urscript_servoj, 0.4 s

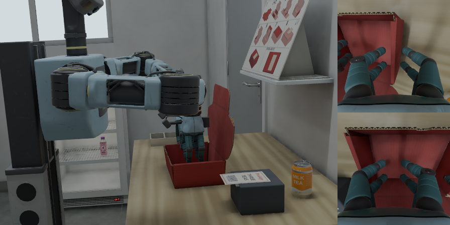R joints 87 27 -93 112 86 -86 -9, 388 -36 72, 1 1 -100, -6 100 1, 30, tips 18 -23 131, 19 22 132, -19 22 131, -19 -23 131. L joints 97 57 -107 126 -88 62 161, 382 121 66, 2 -29 -96, -7 95 -29, 33, tips 19 25 131, 19 -24 131, -19 -24 131, -19 24 131. Torso joints 658. Base. Camera 263 -1208 433, 5 98 -18, 100 -6 -5
servoj([1.5255, 0.4787, -1.6280, 1.9473, 1.4980, -1.5026, -0.1633]) # right
rq_move(188) # right
set_thumb([0.018, -0.023, 0.131]) # right
set_index([0.019, 0.022, 0.132]) # right
set_middle([-0.019, 0.022, 0.131]) # right
set_ring([-0.019, -0.023, 0.131]) # right
servoj([1.6981, 1.0015, -1.8724, 2.2036, -1.5293, 1.0906, 2.8061]) # left
rq_move(179) # left
set_thumb([0.019, 0.025, 0.131]) # left
set_index([0.019, -0.024, 0.131]) # left
set_middle([-0.019, -0.024, 0.131]) # left
set_ring([-0.019, 0.024, 0.131]) # left
set_torso([0.658])
set_base([0.000, 0.000, 0.0000])

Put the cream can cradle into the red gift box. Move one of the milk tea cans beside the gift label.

servoj([1.5677, 0.4803, -1.5758, 1.9591, 1.5624, -1.5586, -0.1570]) # right
rq_move(190) # right
set_thumb([0.018, -0.022, 0.131]) # right
set_middle([-0.019, 0.023, 0.131]) # right
set_ring([-0.019, -0.022, 0.131]) # right
servoj([1.7792, 0.9593, -1.8277, 2.2054, -1.4640, 1.2175, 2.8535]) # left
set_middle([-0.019, -0.025, 0.131]) # left
set_base([0.000, 0.000, -0.0001])
